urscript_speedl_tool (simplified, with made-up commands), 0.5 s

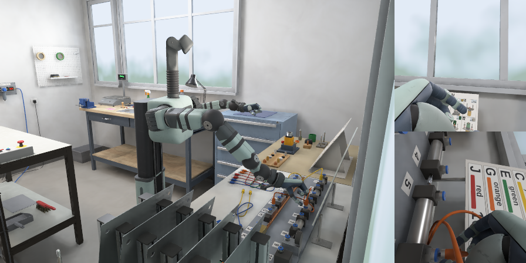R 426 548 998, 46 73 -51, 89 -32 34, 13, tips 14 22 104, 12 57 105, 6 37 62, -8 33 57. L 372 312 1668, 27 42 -87, -89 45 -6, 16, tips 13 -19 105, 13 -60 106, 5 -36 62, -8 -34 56. Base. Camera 632, 0 25 97, 100 1 0

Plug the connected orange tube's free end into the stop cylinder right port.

right: speedl(in_tool([-0.011, 0.006, 0.001, 0.00, 0.00, 0.00]), a=5)
right: rq_move(217)
right: set_thumb([0.000, 0.000, 0.000])
right: set_index([-0.001, -0.002, 0.000])
right: set_middle([0.000, 0.000, 0.000])
right: set_ring([-0.002, 0.002, -0.003])
left: speedl(in_tool([0.000, 0.000, 0.000, 0.00, 0.00, 0.00]), a=5)
left: rq_move(204)
left: set_thumb([0.000, 0.000, 0.000])
left: set_index([0.000, 0.000, 0.000])
left: set_middle([0.000, 0.000, 0.000])
left: set_ring([0.000, 0.000, 0.000])
set_base([0.000, 0.000, 0.000])
